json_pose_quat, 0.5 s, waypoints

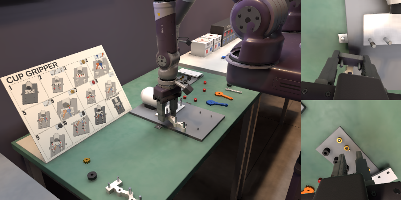R 548 -174 86, 0 0 -100, 86 -50 0, 22. L 344 159 57, 0 1 -100, -25 -97 -1, 47. Base. Camera -127 858 571, 54 -69 -47, -79 -61 -2
{"right": {"position": [0.548, -0.174, 0.086], "rotation": [0.000, -0.867, -0.499, -0.002], "gripper": 0.022}, "left": {"position": [0.344, 0.159, 0.057], "rotation": [0.004, -0.992, 0.124, 0.000], "gripper": 0.047}, "base": [0.000, 0.000, 0.000]}

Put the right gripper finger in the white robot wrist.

{"right": {"rotation": [0.000, -0.867, -0.499, -0.003]}, "left": {"position": [0.318, 0.049, 0.067], "rotation": [0.000, -0.999, 0.035, 0.002], "gripper": 0.037}}
